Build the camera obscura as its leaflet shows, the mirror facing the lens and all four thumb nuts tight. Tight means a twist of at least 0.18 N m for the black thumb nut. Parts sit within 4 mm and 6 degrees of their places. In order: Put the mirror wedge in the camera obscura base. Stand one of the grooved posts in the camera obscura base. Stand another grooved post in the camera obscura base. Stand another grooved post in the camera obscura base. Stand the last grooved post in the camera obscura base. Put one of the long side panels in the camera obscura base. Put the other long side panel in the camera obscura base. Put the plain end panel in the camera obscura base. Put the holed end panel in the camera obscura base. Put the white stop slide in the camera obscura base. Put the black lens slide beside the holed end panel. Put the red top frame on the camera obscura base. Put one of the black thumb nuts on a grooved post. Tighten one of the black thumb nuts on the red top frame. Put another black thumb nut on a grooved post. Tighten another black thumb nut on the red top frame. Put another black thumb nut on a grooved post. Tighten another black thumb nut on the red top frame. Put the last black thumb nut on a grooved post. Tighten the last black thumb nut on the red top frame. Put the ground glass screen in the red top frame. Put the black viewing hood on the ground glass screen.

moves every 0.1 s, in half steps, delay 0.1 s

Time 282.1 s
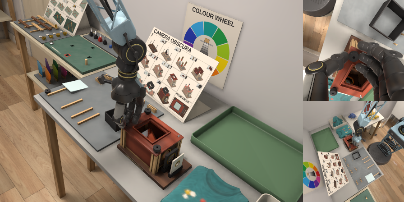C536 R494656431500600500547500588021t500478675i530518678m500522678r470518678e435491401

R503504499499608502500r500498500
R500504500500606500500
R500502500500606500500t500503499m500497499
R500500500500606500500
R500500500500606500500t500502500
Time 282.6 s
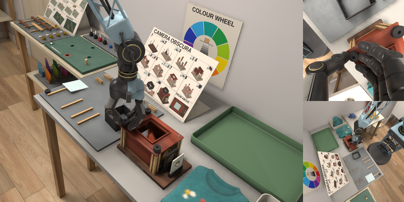C536 R494656431500600500600500506019t500480675i530518677m500522678r470516678e430492413

R501500498500608500500
R501500498498608499500t500502500r500501500
R501500498497604501500m500496499e485510541
R500500500500602500500m500497499
R501502498500602500500t500502499
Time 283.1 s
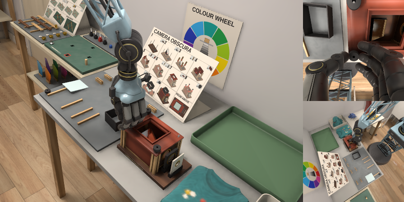C536 R494656431500600500558500419021t500478676i530518677m500522678r470516678e425494425

R501502498500602500500
R500502500498600499500i500501501r500502500
R500502500498600499500t500503499m500497500r500501500
R499502502500600500500t500504499i500499500r500499500
R500500500500598500500
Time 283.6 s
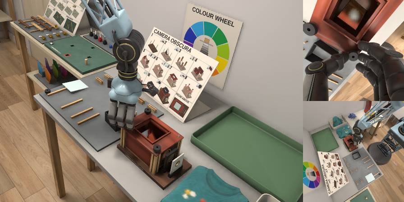C536 R494656431500600500467500406019t500478675i530519678m500520678r470518678e421497437

R501500498499578502500m500496499
R500502500500540500500t500503499i500501500m500497499
R501502498500512500500t500502499i500501500
Rr500501500
hold
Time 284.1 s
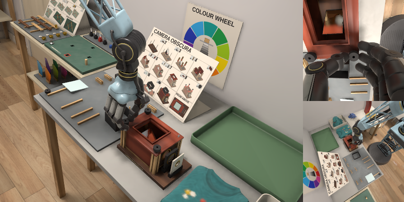C536 R495656431500600501421500438022t500477676i530518677m500522678r470516678e418501445

R498500499t500502500m500498500
R500498500t500501500m500499500r500499500
R500498500500480500500t500499500m500501500r500499500
R500500500500442500500i500501500r500501500
R500500500500414500500t500499500i500502500m500501500r500502500
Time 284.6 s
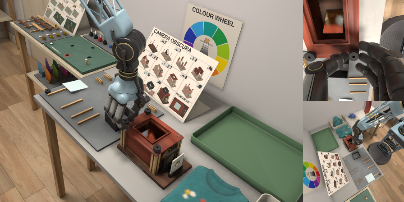C536 R494656431500600500430500429024t500476676i530518677m500523679r470516678e419500442

R500498500500402500500t500499500m500501500
R500498500500398500500t500496500i500505500m500505500r500505500
R498498499500398500500i500506500r500508500
R500498500500398500500m500502499
R500498500500398500500
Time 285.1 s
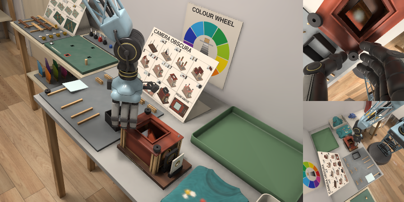C536 R494655431500600500515500401032t500472676i530524677m500527679r470523678e423495429

R500500500502398501500i500502501r500503501
R500500500502400501500
R500500500502400501500r500501500
R500500500500396500500
R500498500500394500500
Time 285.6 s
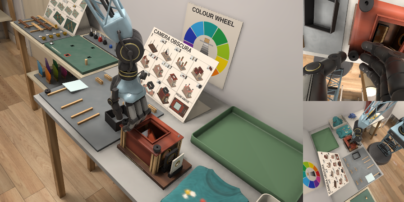C536 R494655431500600500590500457032t500471676i530527678m500526678r470526678e428492417

R498498499500394500500
R501500498502394501500
R501500498502394501500
R503500499500394500500
R499500502500394500500
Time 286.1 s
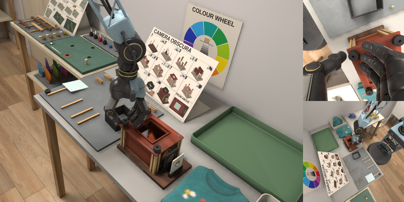C536 R494655431500600500584500554032t500471676i530527678m500526678r470526678e433491406

R499500502500394500500
R501500498500394500500
R499500497500394500500
R498500499500396500500
R500500500501398503500
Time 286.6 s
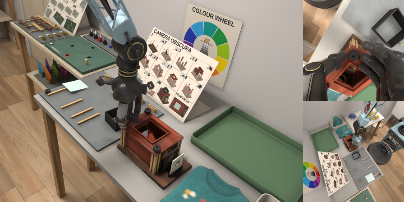C536 R494655431501600500499500600032t500471676i530527678m500526678r470526678e437492394

R500500500501398503500
R501500498500400500500
R500500500501400498500
R499500502500398500500
R500500500500398500500
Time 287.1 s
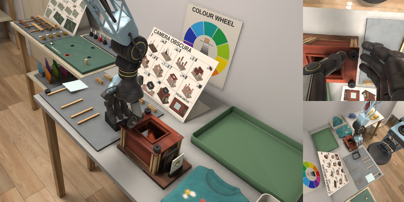C536 R494655431500600500423500564032t500471676i530527678m500526678r470526678e442494385

R500500500502400501500
R498500499500400500500
R500502500500398500500
R500502500500414500500
R500500500502454501500
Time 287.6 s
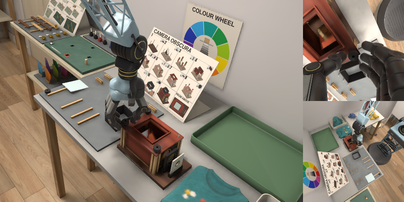C536 R494655431500600500404500473032t500471676i530527678m500526678r470526678e447498372

hold
R500500500
hold
Rt500503500i500497500m500498500r500498500
Rt500506500i500494500m500495500r500496500
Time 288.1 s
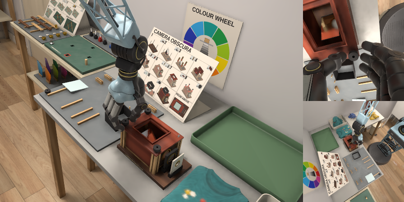C536 R495655431500600501411500454032t500471676i530527678m500526678r470526678e449499369

R499502502r500496500
Rt500505500i500495500m500495500r500496500
R500502500500516500500t500501499i500499499m500501500r500501500
R498502499500556500500t500504498i500498499m500498499r500499499
R498502499498588499500t500508497i500497499m500496499r500498499
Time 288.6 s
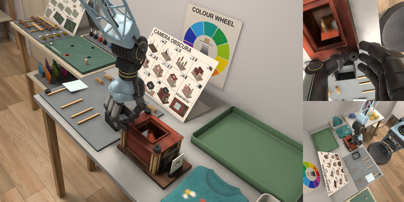C536 R495656431500600501409500459023t500476676i530520678m500523678r470522678e449499370

R498498499498600499500t500510497i500497499r500496499
R498498499500602500500i500497499m500496499
R498500499500602500500i500497499
R498500499500602500500t500509497m500495498r500498499
R498500499500602500500m500494498r500498500
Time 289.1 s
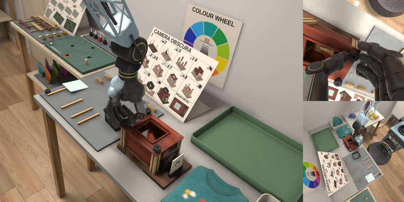C536 R495656431500600500411500546021t500478675i530517677m500522678r470519677e443495382

R497500501499602502500
R497498501499604502500
R497498501500606500500
R497498501500608500500
R499500502500608500500t500507498
